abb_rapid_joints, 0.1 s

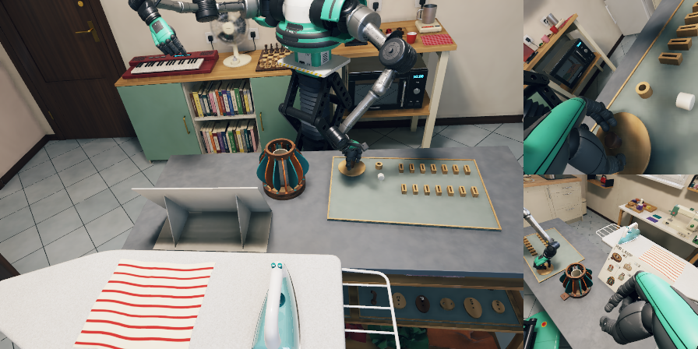R joints 98 20 -65 40 111 -102 -24, 543 -114 1317, -43 10 -90, 45 88 -12, 0, tips 16 35 124, 16 58 125, 6 43 74, -10 40 66, -21 39 59. L joints 63 71 -115 96 -83 73 30, 193 388 820, -2 0 -100, 99 16 -1, 42, tips 15 -18 124, 24 -75 125, 6 -76 125, -10 -40 66, -22 -39 59. Torso joints 405. Base. Camera 1169 1057 1764, -47 -62 -63, -72 68 -13
T_ROB_R: MoveAbsJ [97.8,20.5,-64.6,40.1,110.6,-101.6,-23.6], vmax, fine, tool0;
T_ROB_R: g_MoveTo 0.2;
T_ROB_R: Set_thumb [15.5,35.3,124.0];
T_ROB_R: Set_index [16.1,57.9,125.2];
T_ROB_R: Set_middle [5.8,43.2,73.9];
T_ROB_R: Set_ring [-9.9,40.4,66.0];
T_ROB_R: Set_little [-21.3,38.8,59.3];
T_ROB_L: MoveAbsJ [63.3,71.4,-114.5,95.9,-82.9,72.8,29.6], vmax, fine, tool0;
T_ROB_L: g_MoveTo 42.0;
T_ROB_L: Set_thumb [14.7,-18.3,124.4];
T_ROB_L: Set_index [24.0,-75.0,125.2];
T_ROB_L: Set_middle [6.1,-75.5,125.2];
T_ROB_L: Set_ring [-10.0,-39.8,66.2];
T_ROB_L: Set_little [-21.6,-38.7,59.2];
Set_torso [404.6];
Set_base [0.0,0.0,0.0];

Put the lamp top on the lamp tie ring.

T_ROB_R: g_MoveTo 0.0;
T_ROB_R: Set_thumb [15.7,35.6,124.0];
T_ROB_R: Set_index [16.2,57.4,125.2];
T_ROB_R: Set_middle [5.7,43.2,74.0];
T_ROB_R: Set_ring [-9.9,40.5,65.8];
T_ROB_R: Set_little [-21.1,38.8,59.2];
T_ROB_L: MoveAbsJ [63.1,71.3,-114.6,95.8,-83.0,72.4,29.6], vmax, fine, tool0;
T_ROB_L: g_MoveTo 41.7;
T_ROB_L: Set_thumb [14.8,-18.7,124.5];
T_ROB_L: Set_middle [6.1,-75.0,125.1];
T_ROB_L: Set_ring [-10.1,-39.8,66.2];
T_ROB_L: Set_little [-21.4,-38.7,59.2];
Set_base [0.1,0.0,0.0];
